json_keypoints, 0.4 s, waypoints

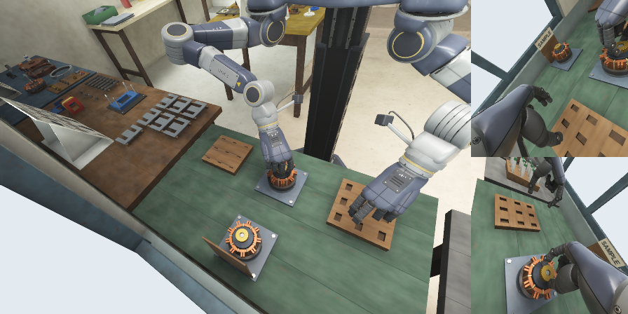R 425 1 893, 0 0 -100, 67 74 0, 5, tips -1 33 124, 30 61 125, 7 44 69, -9 41 62, -21 40 56. L 463 242 922, 0 0 -100, -91 43 0, 64, tips 15 -7 124, 23 -86 125, 6 -86 125, -10 -40 66, -21 -39 60. Base. Camera 780 165 1441, -46 -45 -77, -53 83 -17
{"right": {"points": [425.4, 1.1, 1012.7, 416.7, -8.1, 892.8, 433.1, 10.2, 892.7], "thumb": [-1.1, 33.2, 123.7], "index": [29.7, 61.3, 125.1], "middle": [6.6, 44.3, 69.0], "ring": [-9.4, 41.1, 62.0], "little": [-21.3, 40.3, 55.9]}, "left": {"points": [463.9, 242.6, 1041.7, 425.5, 260.3, 921.8, 501.5, 224.6, 921.6], "thumb": [15.1, -7.3, 124.5], "index": [23.4, -86.3, 125.4], "middle": [6.1, -86.4, 125.1], "ring": [-9.9, -40.3, 65.6], "little": [-21.3, -38.8, 59.7]}, "base": [0.0, 0.0, 0.000]}

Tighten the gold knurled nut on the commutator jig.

{"right": {"points": [425.6, 0.9, 1013.2, 415.3, -10.1, 893.2, 435.0, 11.6, 893.1], "thumb": [-3.2, 29.0, 123.6], "index": [33.3, 65.7, 125.0], "middle": [6.6, 44.3, 68.3], "ring": [-9.5, 41.1, 62.2], "little": [-20.8, 40.4, 55.1]}, "left": {"points": [463.9, 242.4, 1041.7, 425.4, 260.3, 921.8, 501.6, 224.5, 921.6], "thumb": [15.0, -7.7, 124.5], "index": [23.4, -86.5, 125.4], "middle": [6.0, -86.6, 125.1], "ring": [-10.0, -40.1, 65.2], "little": [-21.1, -38.8, 59.8]}, "base": [-0.2, 0.2, 0.000]}
